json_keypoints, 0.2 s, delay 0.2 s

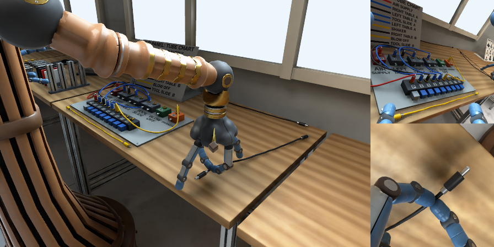R 284 -601 38, 0 1 -100, 11 99 1, 0, tips 0 -8 165, 121 0 174, 0 9 165, -122 0 174. L 122 296 245, 84 -55 1, -19 -26 95, 195, tips 0 110 179, 110 0 179, 0 -109 179, -109 0 179. Camera -220 -1006 505, 63 64 -44, 72 -70 0
{"right": {"points": [283.5, -601.4, 158.4, 282.6, -610.7, 38.3, 284.8, -590.8, 38.4], "thumb": [0.0, -8.5, 165.1], "index": [121.5, 0.1, 174.2], "middle": [0.4, 8.7, 165.3], "ring": [-121.8, -0.3, 174.0]}, "left": {"points": [21.1, 361.4, 242.9, 101.2, 267.3, 346.5, 142.0, 324.3, 142.8], "thumb": [0.0, 109.8, 178.6], "index": [110.1, 0.0, 178.6], "middle": [0.0, -109.4, 179.4], "ring": [-109.3, 0.0, 179.3]}}

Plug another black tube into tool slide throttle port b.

{"right": {"points": [288.3, -595.4, 141.8, 286.9, -605.4, 21.8, 289.9, -585.6, 21.8], "thumb": [0.0, -1.9, 159.9], "index": [121.8, 0.1, 173.6], "middle": [0.3, 0.1, 158.5], "ring": [-121.4, -0.2, 174.2]}, "left": {"points": [21.0, 361.3, 242.9, 101.2, 267.4, 346.6, 141.8, 323.9, 142.8], "thumb": [0.0, 110.3, 178.7], "index": [110.2, 0.0, 178.5], "middle": [0.0, -109.8, 179.2], "ring": [-109.9, 0.0, 179.5]}}
